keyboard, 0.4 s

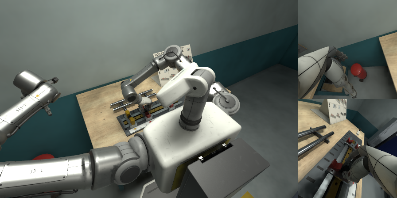R -29 748 722, 0 100 0, 86 0 51, 13, tips 16 36 134, 26 67 135, 6 64 135, -11 47 60. L -531 516 516, 0 100 0, 88 0 -48, 104, tips 9 10 133, 25 -112 135, 7 -113 135, -11 -113 131. Base. Camera 815, 0 66 75, 100 1 0

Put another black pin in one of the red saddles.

R> r1 w1 thumb 1 -27 10 index 3 16 5 middle 1 10 4
